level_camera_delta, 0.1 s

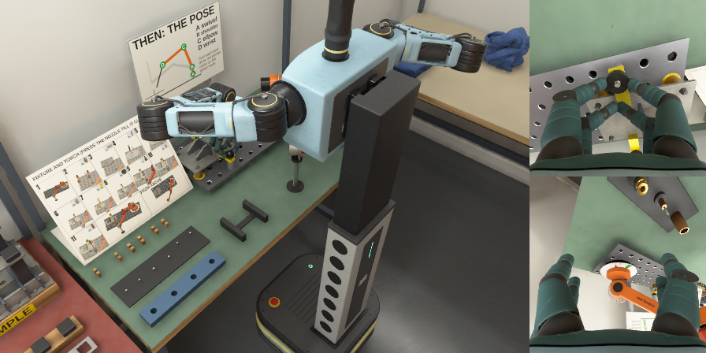R 310 946 1479, -50 87 6, -12 0 -99, 112, tips 19 -66 131, 19 66 131, -19 66 131, -19 -66 131. L -136 1031 1166, 0 100 0, -83 0 -56, 22, tips 18 18 130, 19 -19 131, -19 -5 126, -19 5 126. Base. Camera 1987, 0 70 71, 100 1 0

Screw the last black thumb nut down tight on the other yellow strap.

R500500500500500500500t500500500i500500500m500500500r500500500 L505499501500529500485t500476489i500538477m500522485r500478485 B500500500
